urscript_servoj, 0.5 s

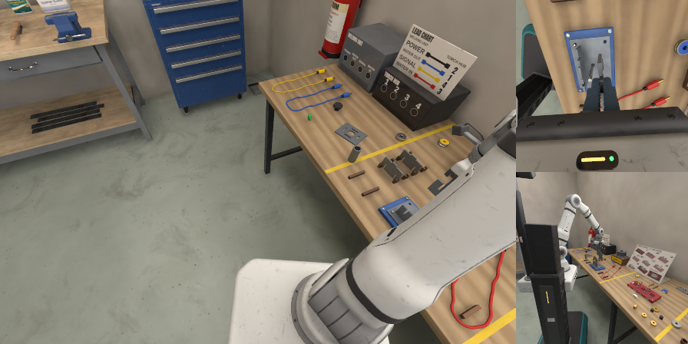R joints 49 17 116 0 46 -75, 358 -339 181, 0 -1 -100, 45 -89 1, 5. Torso joints 490. Base. Head 4 54. Camera -3 155 712, 59 4 -81, 6 -100 0
servoj([0.8492, 0.3012, 2.0285, -0.0023, 0.8029, -1.3107])
rq_move(244)
set_torso([0.490])
set_base([0.000, 0.000, 0.0000])
set_head([0.0638, 0.9399])

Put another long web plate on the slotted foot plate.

servoj([0.8505, 0.4751, 2.0956, -0.0081, 0.5642, -1.3075])
rq_move(255)
set_base([0.000, 0.000, -0.0001])
